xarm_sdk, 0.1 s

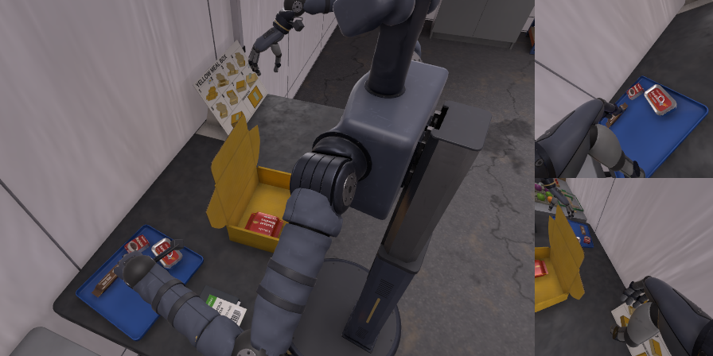R 501 -260 1151, -5 2 -100, 72 70 -2, 45, tips 15 17 124, 21 77 125, 4 77 125, -12 77 121, -28 79 109. L 458 454 894, 3 0 -100, -97 23 -3, 96, tips 15 14 122, 21 -103 125, 4 -108 124, -13 -108 121, -28 -104 102. Base. Camera -77 636 1759, 38 -56 -73, -85 -53 -3
right.set_servo_cartesian([500.9, -259.7, 1151.0, -179.0, -2.7, 134.0])
right.set_gripper_position(395)
right.move_thumb(15.5, 17.2, 124.1)
right.move_index(21.2, 76.7, 125.2)
right.move_middle(4.1, 76.9, 125.2)
right.move_ring(-12.3, 77.1, 121.2)
right.move_little(-27.9, 79.0, 109.1)
left.set_servo_cartesian([458.2, 453.9, 894.3, -178.5, 0.2, -103.5])
left.set_gripper_position(850)
left.move_thumb(15.3, 13.5, 122.5)
left.move_index(21.0, -102.9, 125.1)
left.move_middle(3.8, -107.6, 124.5)
left.move_ring(-12.7, -107.7, 120.8)
left.move_little(-27.9, -104.4, 102.2)
base.move(0.0, 0.0, 0.0)

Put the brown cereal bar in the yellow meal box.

right.set_servo_cartesian([501.1, -259.8, 1150.8, -178.9, -2.7, 134.0])
right.move_thumb(15.6, 17.7, 124.0)
right.move_middle(4.2, 76.4, 125.1)
left.set_servo_cartesian([508.4, 465.3, 888.1, -177.9, 0.0, -97.0])
left.move_thumb(15.4, 13.4, 122.5)
left.move_index(21.1, -107.7, 123.1)
left.move_middle(3.8, -107.7, 124.5)
left.move_ring(-12.7, -107.5, 120.7)
left.move_little(-28.1, -104.9, 102.0)
